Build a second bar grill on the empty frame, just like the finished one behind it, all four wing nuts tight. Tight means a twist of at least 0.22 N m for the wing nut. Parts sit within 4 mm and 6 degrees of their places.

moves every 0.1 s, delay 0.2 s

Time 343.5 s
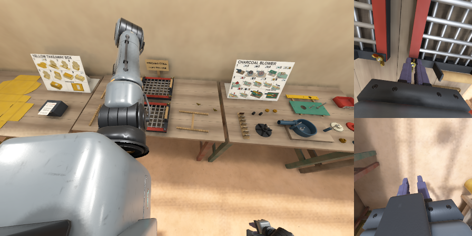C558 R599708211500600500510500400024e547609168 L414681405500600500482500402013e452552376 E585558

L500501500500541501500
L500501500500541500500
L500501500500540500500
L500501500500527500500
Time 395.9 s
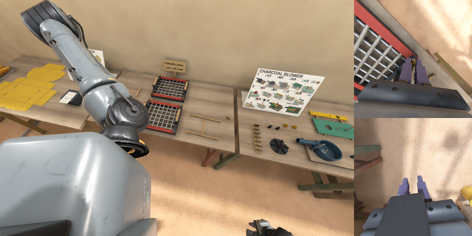C558 R606712208500600500510500400024e554613166 L435681352500600500407500464013e416538348 E585558

L511500502500503500500 B500500513
L508500501 B500500509
L505500501500501500500 B500500506
hold
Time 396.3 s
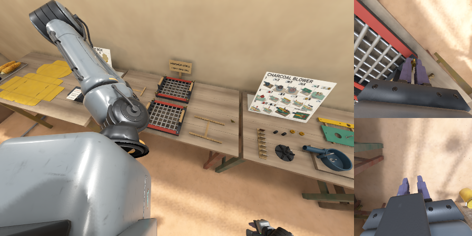C558 R606712207500600500509500400024e554613166 L441681353500600500405500469013e419539351 E585558

L501500500
hold
hold
hold
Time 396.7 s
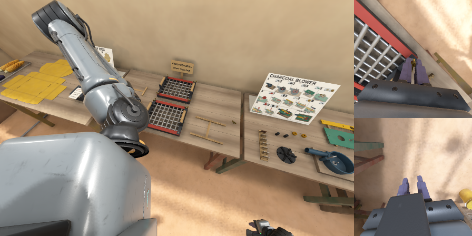C558 R601715211500600500509500400024e549615169 L438684357500600500405500470013e416542355 E585558

L501501500
hold
L501501500
hold
hold
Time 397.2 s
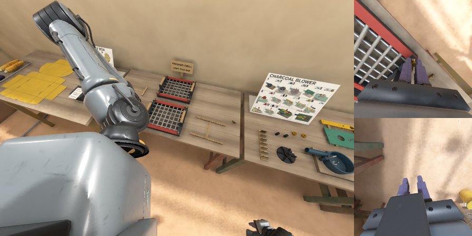C558 R601715211500600500509500400024e549615169 L438684357500600500405500470013e416542355 E585558

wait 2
L500501500
L500502500
L500502500
L500502500
L500503500
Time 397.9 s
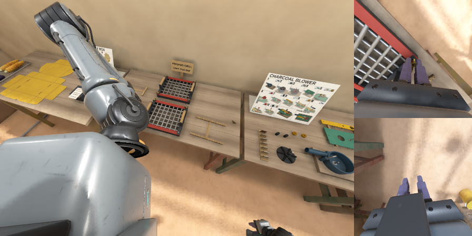C558 R601715211500600500509500400024e549615169 L438685357500600500405500470013e416543356 E585558

hold
L500502500
L500502500
L500502500
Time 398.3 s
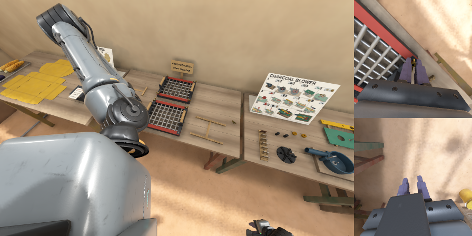C558 R601715211500600500509500400024e549615169 L438686357500600500405500470013e416544356 E585558

L499502501
L499502501
L500502500
L500502500
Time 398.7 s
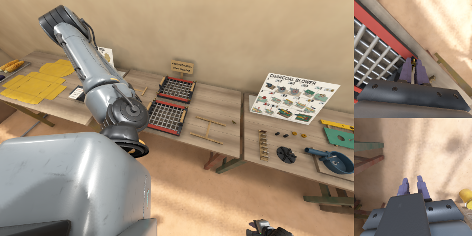C558 R601715211500600500509500400024e549615169 L438687357500600500405500470013e416544357 E585558

L500502500
L500500500
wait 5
L500500500500507500500
L500500500500523500500
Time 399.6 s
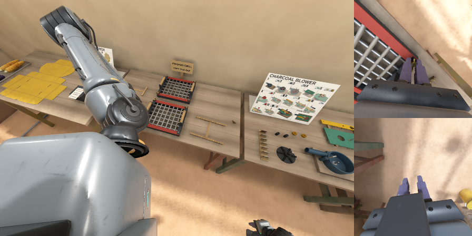C558 R601715211500600500509500400024e549615169 L438687357500600500405500470013e416545357 E585558

L500501500500536500500
L500501500500540500500
L500501500500541500500
L500501500500541500500
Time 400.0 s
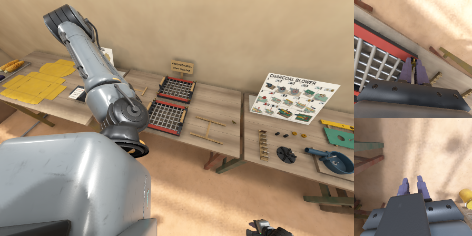C558 R601715211500600500509500400024e549615169 L438687357500600500400500501013e419544359 E585558

L500501500500541500500
L500501500500541500500
L500501500500541500500
L500501500500542500500
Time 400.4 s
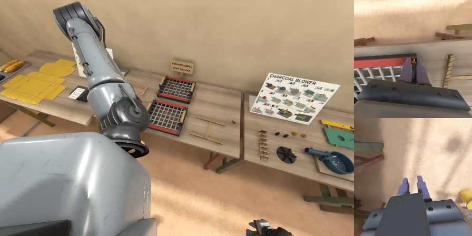C558 R601715211500600500509500400024e549615169 L438687357500600500419500559013e425543362 E585558

L500501500500542500500
L501500500500541500500
L501501500500541500500
L501501500500541500500
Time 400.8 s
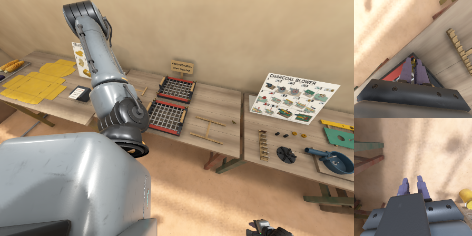C558 R601715211500600500509500400024e549615169 L438687357500600500462500593013e430543365 E585558

L501501500500541500500
L500501500500541500500
L500501500500541500500
L500501500500542500500
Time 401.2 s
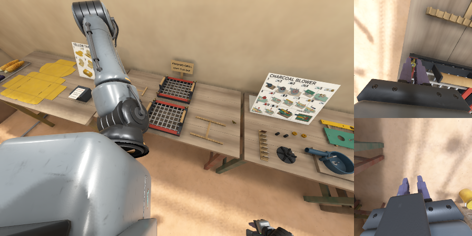C558 R601715211500600500509500400024e549615169 L438688357500600500531500595013e436543367 E585558

L500500500501541500500
L500501499501541500500
L500501499500541500500
L500501499500541500500
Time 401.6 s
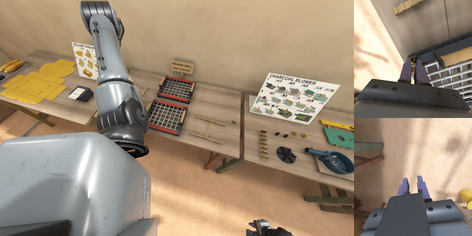C558 R601715211500600500509500400024e549615169 L438688357500600500581500559013e440543369 E585558

L500501499500542500500
L500501499500542500500
L500500499500541500500
L500501499500541501500
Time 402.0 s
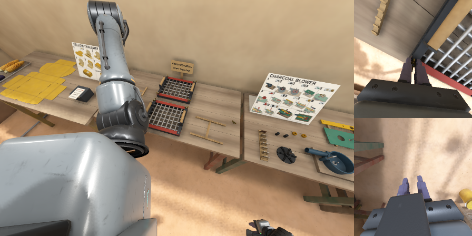C558 R601715211500600500509500400024e549615169 L438688357500600500600500508013e444543370 E585558

L500501499500541501500
L500501499500541500500
L500501499500541500500
L500501499500541500500
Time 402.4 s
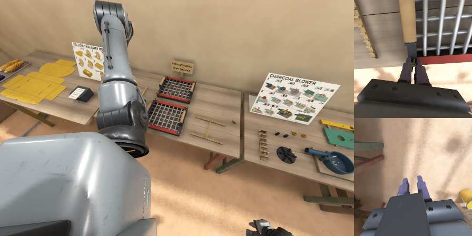C558 R601715211500600500509500400024e549615169 L438688357500600500581500441013e447544371 E585558

L500501500500541500500
L499501500500541501500
L499501500500541500500
L499501500500541500500
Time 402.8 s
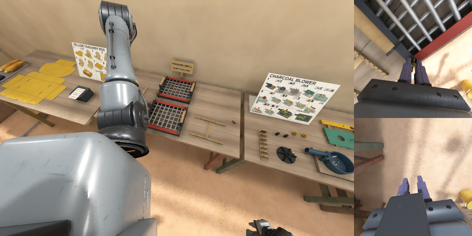C558 R601715211500600500509500400024e549615169 L438688357500600500538500408013e450545372 E585558

L500500500500541501500
L499501500500542501500
L499501500500542500500
L499501500500541500500
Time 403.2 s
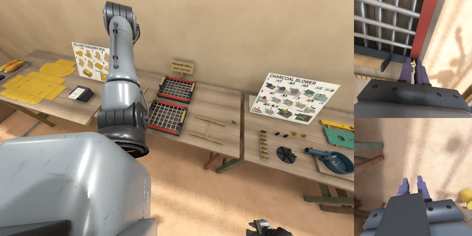C558 R601715211500600500509500400024e549615169 L438688357500600500469500405013e453545373 E585558

L500500500500541500500
L500500500500538500500
L500500500500524500500
hold
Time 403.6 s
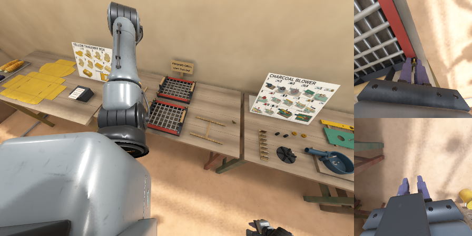C558 R601715211500600500509500400024e549615169 L438688357500600500424500435013e456546373 E585558

hold
L500501500500500500531
hold
hold
hold
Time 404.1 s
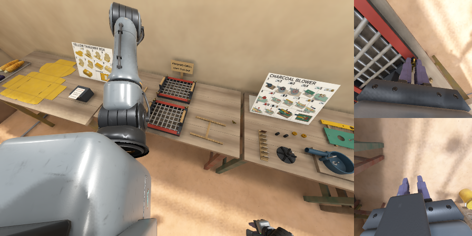C558 R601715211500600500509500400024e549615169 L438688357500600500408500460013e456546373 E585558

L500500500
hold
hold
L500500500500494500500
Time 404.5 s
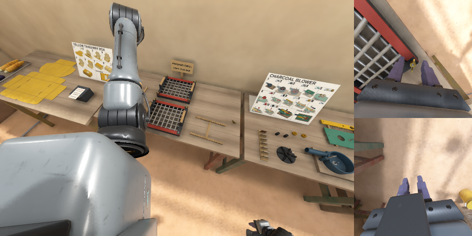C558 R601715211500600500509500400024e549615169 L438688357500600500408500460044e456547373 E585558

L500500500500485500500
L500500500500470500500
L500499500500455500500
L500499500500448500500e492497498
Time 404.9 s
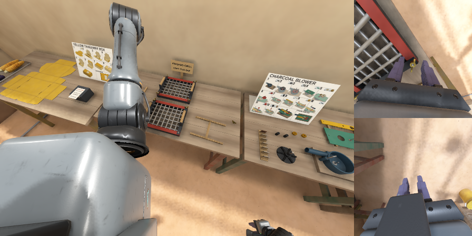C558 R601715211500600500509500400024e549615169 L438688357500600500413500450044e456547373 E585558

L500500500500446500500e491498498
L500501500500445500500e493499499
L500500500500445500500e494499499
L500500500500446500500e494498498
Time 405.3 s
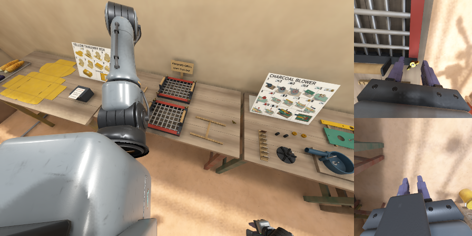C558 R601715211500600500509500400024e549615169 L438688357500600500460500408044e453546373 E585558

L499500500500446500500e494499498
L500500500500446500500e493498498
L500499500500446500500
L501500501500446500500
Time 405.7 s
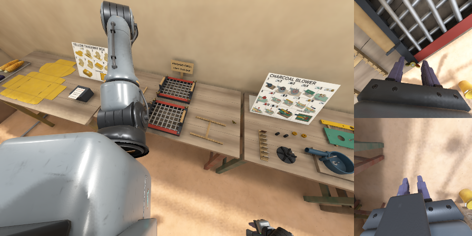C558 R601715211500600500509500400024e549615169 L438688357500600500541500409044e451545372 E585558

L500500500500445500500
L500500500500445500500
L500500500500446500500e490498497
L500500501500446500500
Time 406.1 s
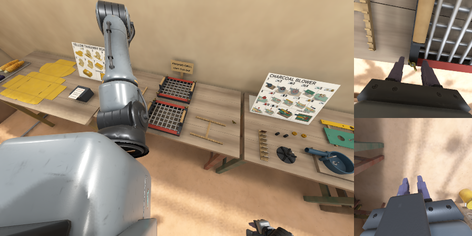C558 R601715211500600500509500400024e549615169 L438688357500600500598500479044e448544371 E585558

L500501500500446500500
L499500500500446500500
L500500500500446500500
L500500500500445500500e489498496
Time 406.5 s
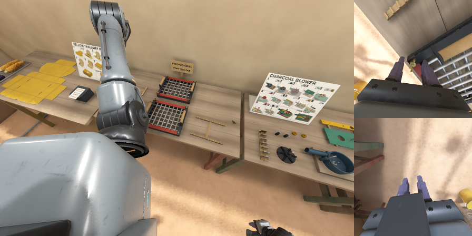C558 R601715211500600500509500400024e549615169 L438688357500600500582500557044e444544370 E585558

L500500500500445500500e487498496
L500500500500446500500e489499496
L500500501500446500500e490499496
L500500500500446499500
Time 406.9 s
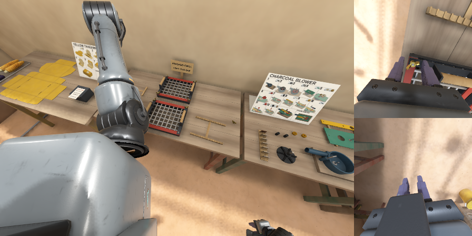C558 R601715211500600500509500400024e549615169 L438688357500600501523499597044e440543369 E585558

L499500499500446499500
L500500500499446500500
L501500501499445500500
L500500500500445500500e486500494
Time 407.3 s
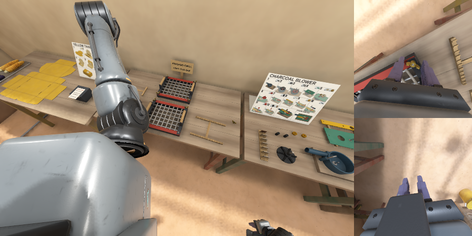C558 R601715211500600500509500400024e549615169 L438688357500600501444500583044e436543367 E585558

L500500499500447500500e484501493
L500500500500460500500
L500500500500477500500
L500500500500485500500
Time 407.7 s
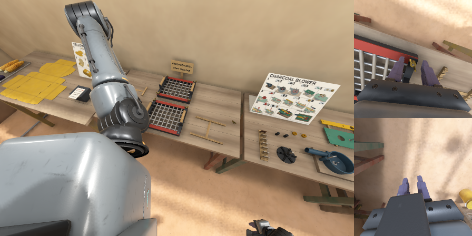C558 R601715211500600500509500400024e549615169 L438688357500600500401500515044e430543364 E585558

L500500500500487500500
L500500501500488500500e484502492
L500499502501488500500e462506479
L499499501500487500500e442516465
